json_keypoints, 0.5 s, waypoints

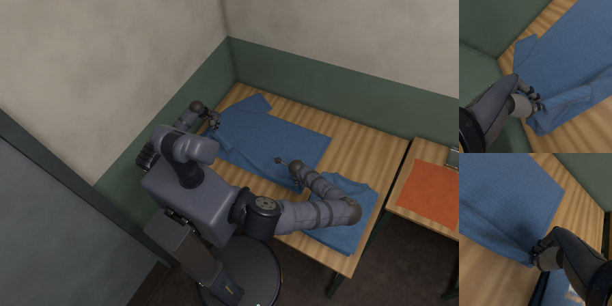R 457 -161 863, -30 1 -96, 96 -1 -30, 0, tips 14 37 125, 21 50 126, 1 53 126, -12 47 121, -28 49 110. L 498 342 957, -24 2 -97, -97 7 24, 0, tips 15 -38 125, 22 -50 125, 8 -51 125, -12 -47 122, -28 -49 109. Base. Camera -196 -456 2243, 38 41 -83, 54 -83 -16
{"right": {"points": [492.9, -161.7, 977.4, 447.9, -160.9, 865.7, 467.0, -161.2, 859.8], "thumb": [13.6, 36.9, 125.3], "index": [21.5, 50.1, 125.6], "middle": [0.8, 52.9, 126.3], "ring": [-12.3, 47.2, 121.2], "little": [-27.8, 49.0, 109.7]}, "left": {"points": [526.8, 340.2, 1072.9, 487.9, 342.8, 959.0, 507.3, 341.5, 954.1], "thumb": [15.2, -37.8, 125.1], "index": [22.2, -49.6, 125.5], "middle": [8.3, -51.0, 125.4], "ring": [-12.4, -47.3, 122.0], "little": [-27.9, -49.4, 109.5]}, "base": [0.0, 0.0, 0.000]}

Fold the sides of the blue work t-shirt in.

{"right": {"points": [519.7, -164.7, 961.8, 466.2, -160.7, 854.0, 484.7, -162.1, 846.6], "thumb": [21.9, 84.8, 97.1], "index": [17.7, 24.1, 111.7], "middle": [4.9, 38.3, 118.8], "little": [-27.7, 49.4, 109.6]}, "left": {"points": [589.9, 336.9, 1027.8, 544.6, 343.2, 916.4, 563.5, 340.5, 910.4], "thumb": [21.3, -83.3, 97.5], "index": [17.3, -23.9, 111.2], "middle": [4.9, -38.9, 118.8], "ring": [-12.4, -47.6, 122.0], "little": [-27.7, -50.2, 109.4]}, "base": [0.1, 0.0, 0.000]}
